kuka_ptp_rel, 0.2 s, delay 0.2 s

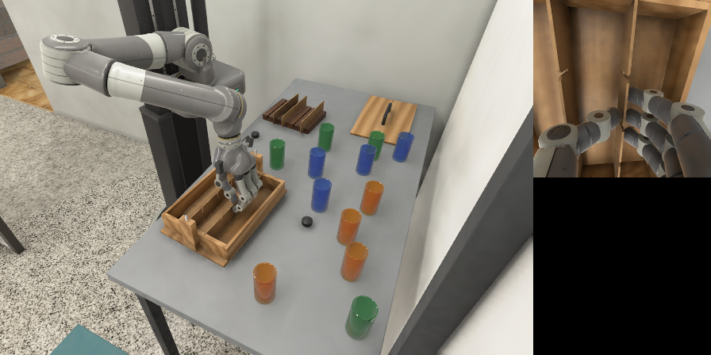R joints 92 76 84 130 -116 86 3, 459 -203 56, 15 -6 -99, 97 18 13, 3, tips 0 -13 174, 30 13 178, 0 13 178, -30 12 178. Torso joints 779. Base. Camera 968 -676 741, -49 57 -66, 76 65 0

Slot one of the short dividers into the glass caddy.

PTP_REL {A1 0.20, A2 -0.84, A3 2.57, A4 0.50, A5 1.43, A6 1.82, A7 -0.45}
GRIP(9.8)
SET_thumb({thumb_x 0.0, thumb_y -1.6, thumb_z 1.5})
SET_ring({ring_x 0.0, ring_y 1.0, ring_z 0.0})
